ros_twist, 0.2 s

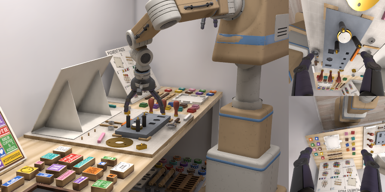R 287 -194 401, 0 0 -100, 0 100 0, 126, tips 0 -74 146, 0 74 147. L 277 386 108, 13 -28 -95, 90 44 -1, 126, tips 0 72 146, 0 -70 147. Base. Camera -598 1701 540, 54 -81 -23, -83 -56 1

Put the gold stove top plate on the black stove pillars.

right_twist: {linear: {x: 0.000, y: 0.000, z: 0.000}, angular: {x: 0.00, y: 0.00, z: 0.00}}
right_gripper: {position: 0.126}
right_thumb: {thumb_x: 0.000, thumb_y: 0.000, thumb_z: 0.000}
right_index: {index_x: 0.000, index_y: 0.000, index_z: 0.000}
left_twist: {linear: {x: 0.003, y: 0.043, z: 0.030}, angular: {x: 0.04, y: 0.09, z: 0.22}}
left_gripper: {position: 0.106}
left_thumb: {thumb_x: 0.000, thumb_y: -0.026, thumb_z: 0.001}
left_index: {index_x: 0.000, index_y: 0.026, index_z: 0.001}
cmd_vel: {linear: {x: 0.000, y: 0.000}, angular: {z: 0.00}}
